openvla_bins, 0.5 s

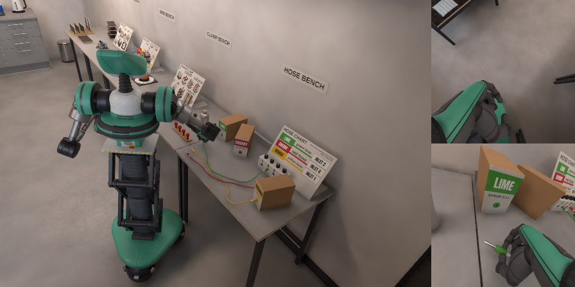R -86 -20 2101, -11 64 76, 99 12 4, 2, tips 18 34 106, 18 57 108, 7 45 63, -10 42 56, -22 42 51. L -756 -95 1959, 43 41 80, 84 -51 -19, 14, tips 17 -27 107, 17 -67 108, 7 -44 74, -10 -40 66, -22 -39 59. Base. Camera 1259, 6 -81 -59

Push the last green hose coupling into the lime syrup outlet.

150 123 134 125 182 178 0 128 128 128 128 128 128 128 128 128 128 128 128 128 128 128 128 128 128 128 128 128 35 128 128 128 128 128 128 128 128 128 128 128 128 128 128 128 128 128 128
